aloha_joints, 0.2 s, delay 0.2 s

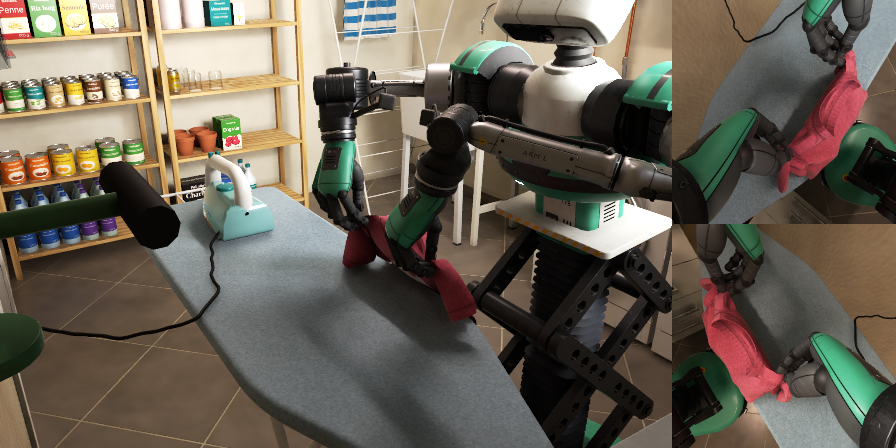R joints 95 45 -78 106 94 -83 37, 441 -78 995, -47 0 -88, 78 47 -41, 0, tips 9 55 118, 19 53 124, 2 61 127, -12 51 122, -27 53 109. L joints 94 49 -78 107 95 -83 35, 439 102 989, -48 0 -88, -78 46 42, 0, tips 17 -46 122, 16 -60 126, 4 -54 124, -12 -51 122, -27 -53 110. Torso joints 238. Base. Camera 963 750 1388, -45 -80 -38, -87 50 -2
[1.638, 0.856, -1.362, 1.873, 1.654, -1.449, 0.605, 0.00, 0.017, -0.046, 0.122, 0.016, -0.060, 0.126, 0.004, -0.054, 0.124, -0.012, -0.051, 0.122, -0.027, -0.053, 0.110, 1.656, 0.793, -1.368, 1.858, 1.639, -1.444, 0.653, 0.00, 0.009, 0.055, 0.118, 0.019, 0.053, 0.124, 0.002, 0.061, 0.127, -0.012, 0.051, 0.122, -0.027, 0.053, 0.109, 0.238, 0.000, 0.000, 0.000]

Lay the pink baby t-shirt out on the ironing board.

[1.607, 0.772, -1.375, 1.702, 1.618, -1.426, 0.510, 0.00, 0.020, -0.073, 0.107, 0.020, -0.037, 0.117, 0.005, -0.048, 0.121, -0.012, -0.052, 0.122, -0.027, -0.053, 0.110, 1.625, 0.717, -1.379, 1.689, 1.607, -1.421, 0.553, 0.00, 0.019, 0.073, 0.107, 0.020, 0.038, 0.117, 0.004, 0.046, 0.120, -0.012, 0.051, 0.122, -0.027, 0.053, 0.109, 0.238, 0.000, 0.000, 0.000]
